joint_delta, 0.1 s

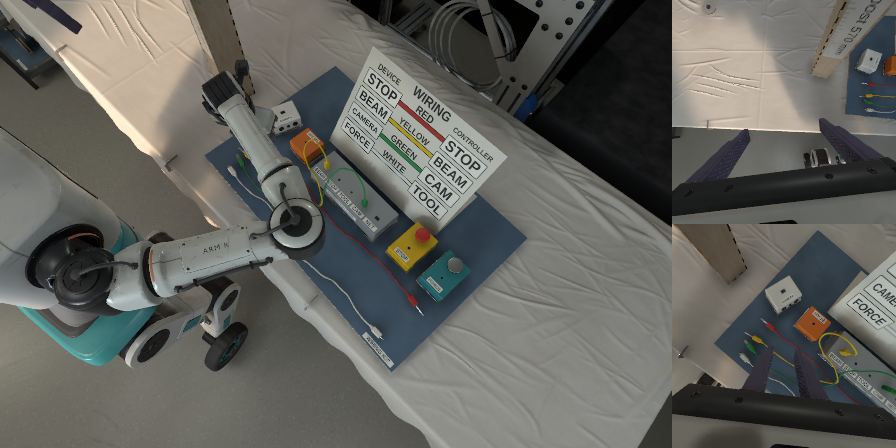R joints 90 43 -88 110 -102 81 50, 493 -151 177, 27 8 -96, 31 -95 0, 38. L joints 116 72 -79 116 -79 106 -134, 408 336 364, 29 0 -96, 0 -100 0, 128. Torso joints 310. Base. Camera 153 -604 976, 30 20 -93, 56 -83 0

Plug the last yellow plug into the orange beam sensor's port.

R479523498533472447433500 L501499500500500501500500 B500500500
